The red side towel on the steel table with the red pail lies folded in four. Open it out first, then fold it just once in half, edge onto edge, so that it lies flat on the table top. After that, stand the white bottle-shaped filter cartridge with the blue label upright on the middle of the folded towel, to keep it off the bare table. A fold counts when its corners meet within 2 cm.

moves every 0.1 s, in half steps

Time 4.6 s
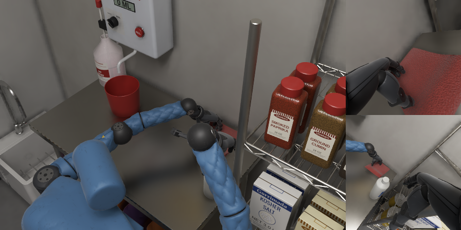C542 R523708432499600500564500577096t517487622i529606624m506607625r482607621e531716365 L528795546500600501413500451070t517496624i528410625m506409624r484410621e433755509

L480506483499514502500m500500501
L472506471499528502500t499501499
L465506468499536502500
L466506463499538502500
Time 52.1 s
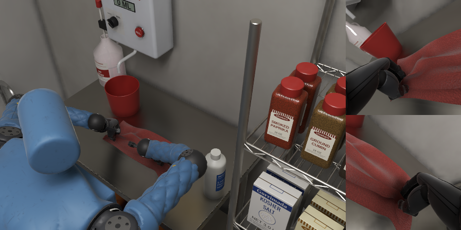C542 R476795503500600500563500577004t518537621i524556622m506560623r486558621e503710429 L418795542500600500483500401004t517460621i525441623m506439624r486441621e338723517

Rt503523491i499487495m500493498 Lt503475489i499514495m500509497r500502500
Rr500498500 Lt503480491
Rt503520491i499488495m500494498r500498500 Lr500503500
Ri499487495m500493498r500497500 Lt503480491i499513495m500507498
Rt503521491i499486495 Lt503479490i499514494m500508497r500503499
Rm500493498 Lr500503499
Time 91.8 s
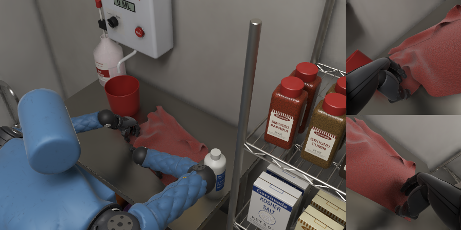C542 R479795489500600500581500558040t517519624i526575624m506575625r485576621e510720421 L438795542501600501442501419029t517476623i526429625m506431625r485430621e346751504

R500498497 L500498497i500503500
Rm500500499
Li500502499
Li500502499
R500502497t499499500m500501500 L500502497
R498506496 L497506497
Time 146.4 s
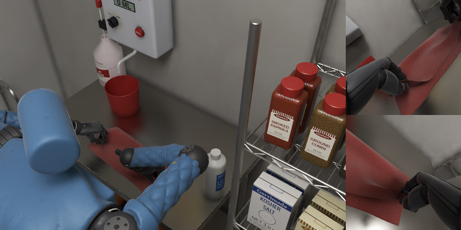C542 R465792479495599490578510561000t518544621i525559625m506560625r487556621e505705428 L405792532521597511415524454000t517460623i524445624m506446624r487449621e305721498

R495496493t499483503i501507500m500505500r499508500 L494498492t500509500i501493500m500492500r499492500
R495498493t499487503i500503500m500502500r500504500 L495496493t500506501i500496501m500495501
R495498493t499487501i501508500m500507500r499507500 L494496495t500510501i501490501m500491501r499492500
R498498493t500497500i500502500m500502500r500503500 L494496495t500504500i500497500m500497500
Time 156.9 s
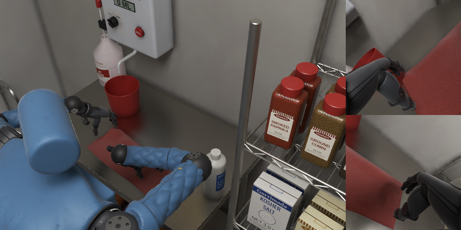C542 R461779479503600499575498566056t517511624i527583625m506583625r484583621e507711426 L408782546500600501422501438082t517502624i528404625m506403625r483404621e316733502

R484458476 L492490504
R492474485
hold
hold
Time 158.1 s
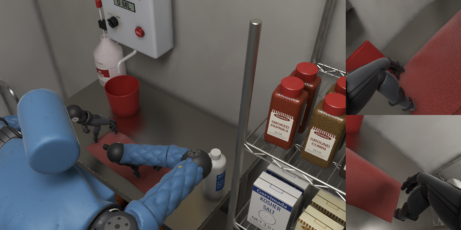C542 R460775477504600499575498566056t517511624i527583625m506583625r484583621e507708426 L407795545501600501422501438084t516504624i528404625m506403624r483404621e316736500

L500484497
L501462496t501502500i500496500m500497501r500497500
R500496497 L506432492t501508499i501492500m500491501r499492500
L513416485500502500500t500509498i501492499m500490500
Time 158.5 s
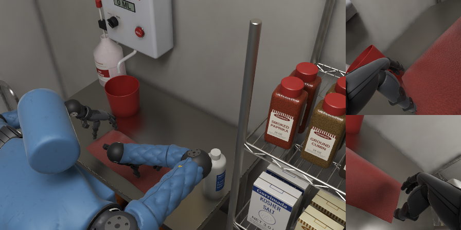C542 R460775477504600498575498566056t517511624i527583625m506583625r484583621e507708426 L407787545500600501422501438090t517506624i528400625m506400625r483401622e315733502

L523414475500506500500i501494499r499493500
L535420467499508502500t500503499r500496499
L535432467499508502500
L528446473500506500500
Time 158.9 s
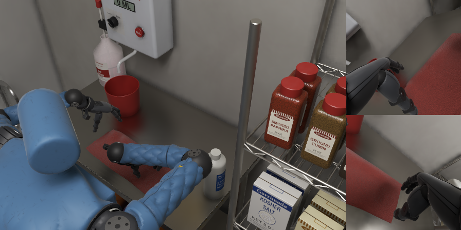C542 R460775477504600499575498566056t517511624i527583625m506583625r484583621e507708426 L415769538500600500418500442096t517513622i529394623m506393624r482394621e319731505

L516470484500504500500r500499500
hold
L500496497
hold
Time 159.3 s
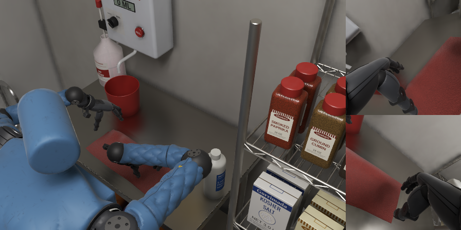C542 R460775477504600499575498566056t517511624i527583625m506583625r484583621e507708427 L416767537500600500418500443096t517513622i529394623m506393624r482393621e321731506

hold
hold
R500498497e503510497
R494502495500500506500
R483508489501500511500
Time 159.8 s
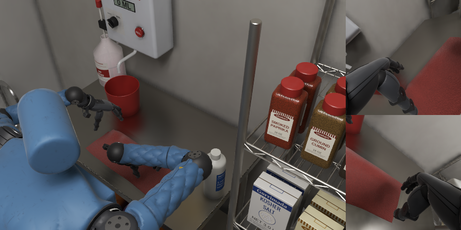C542 R459775477502600499575500566056t517511624i527583625m506583625r484583621e507709426 L416767537500600500418500443096t517513622i529394623m506393624r482393621e321731506

R473514482500500518500e507534488
R463518479499502526500e512552479
R457518474500504531500e513562472
R452518470500504537500e512570463
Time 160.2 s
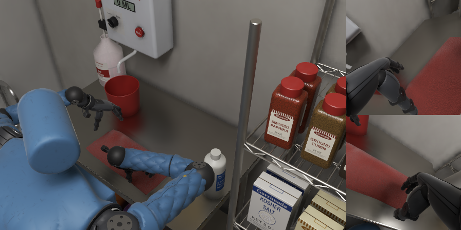C542 R451779473483599498575514565056t517511624i527583625m506583625r484583621e509719422 L416767537500600500418500443096t517513622i529394623m506393624r482393621e321731506

R450516469501506543500e513576456
R450512469502510544500e508580450
R455508467502512544500e505582441
R462504468502514544500e502578436
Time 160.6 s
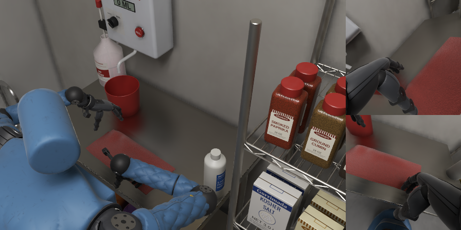C542 R439782467452588502570537561056t517511624i527583625m506583625r484583621e511737411 L416767537500600500418500443096t517513622i529394623m506393624r482393621e321731506

R470500470502514541500e500574432
R476498472502516538500e495566431
R483498473502518535500e493558431
R489498475501516530500e492550435
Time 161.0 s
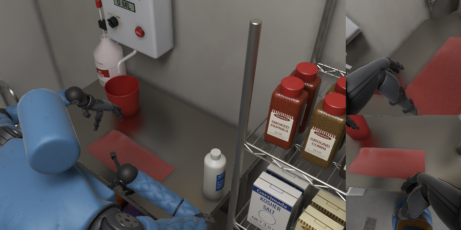C542 R433781462431572509564555554056t517511624i527583625m506583625r484583621e510752396 L416767537500600500418500443096t517513622i529394623m506393624r482393621e321731506

R495496478503514524500e491540443
R499496483502512520500e493530452
R499498486501510514500e494520464
R501498490501506508500e495512475
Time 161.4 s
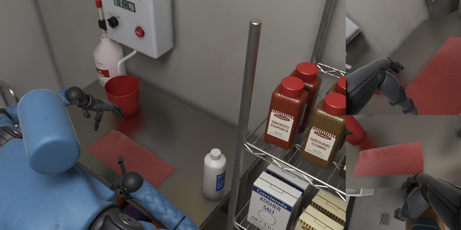C542 R431781458421558518559565548056t517511624i527583625m506583625r484583621e508759385 L416767537500600500418500443096t517513622i529394623m506393624r482393621e321731506

R501498493e497506487
hold
R500498497500502500500
hold
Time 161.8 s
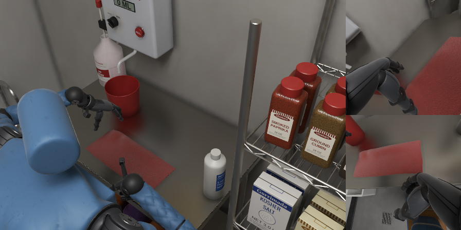C542 R432781457420557519559566547056t517511624i527583625m506583625r484583621e508760384 L416767537500600500418500443096t517513622i529394623m506393624r482393621e321731506

hold
hold
L521484481500502500500
L544472466500506500500
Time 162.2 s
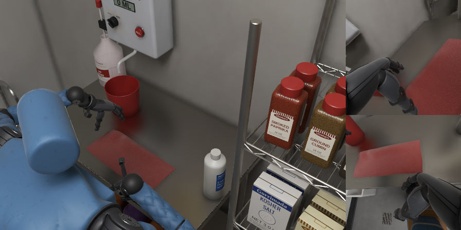C542 R431781457420557519559566547056t517511624i527583625m506583625r484583621e508760384 L419765535500600500417500444096t517513622i529394623m506393624r482393621e322732507

L561462455500510500500
L571456450500510500500
L573452447502510501500
L576452444500512500500
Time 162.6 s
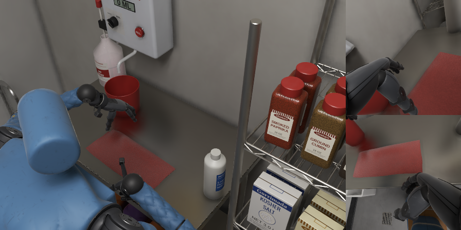C542 R431781457420557519559566547056t517511624i527583625m506583625r484583621e508760384 L434756525499600500413500451096t517513622i529394623m506393624r482393621e339737512

L576452444500512500500
L575452445500510500500
L575454445500510500500
L578456445500512500500
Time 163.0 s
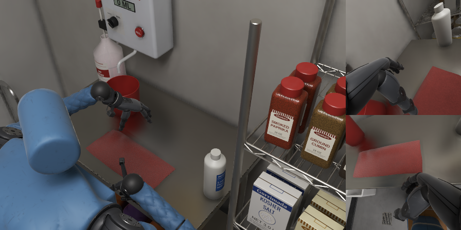C542 R432781457420557519559566547056t517511624i527583625m506583625r484583621e508760384 L452746513499600500409499459096t517513622i529394623m506393624r482393621e360737515

L579460443501512498500
L580462445501512498500
L579466446500512500500
L581468448500512500500
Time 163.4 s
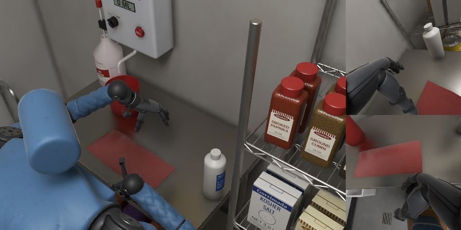C542 R432781457420557519559566547056t517511624i527583625m506583625r484583621e508760384 L470739501499600500405499467096t517513622i529394623m506393624r482393621e382733514

L582470446500512497500
L583472445500512497500
L582472446500512500500e575452479
L582472446500512500500e566444480
